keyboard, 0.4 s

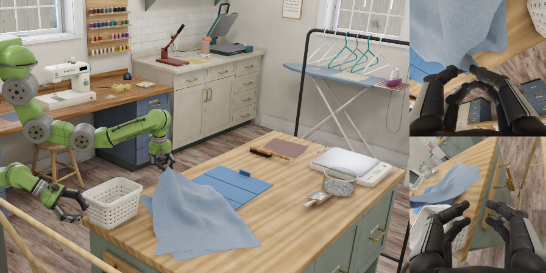R -403 888 1491, 85 53 -1, -31 48 -82, 28, tips 19 -22 146, 18 22 147, -18 22 147, -18 -22 147. L -147 866 1855, 2 95 30, -99 7 -15, 0, tips 18 -9 142, 18 -24 144, -18 -4 147, -18 5 147. Camera 1924, 2 36 93, 100 -5 0

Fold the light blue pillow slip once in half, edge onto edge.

L> d6 r49 s26
